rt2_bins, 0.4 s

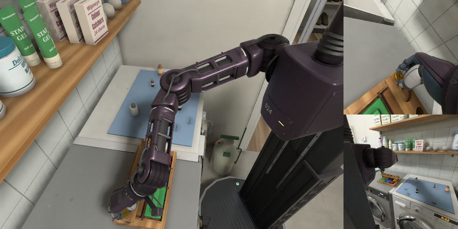R 596 74 955, 0 0 -100, 100 -3 0, 15, tips 5 25 103, 19 52 106, 2 54 105, -8 34 48, -18 34 43. Base. Camera 520 323 1603, -18 -67 -72, -96 27 -1

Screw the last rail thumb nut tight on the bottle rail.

0 127 128 128 129 129 125 254 129 123 132 129 130 129 129 130 130 128 129 127 128 128 128 128 128 128
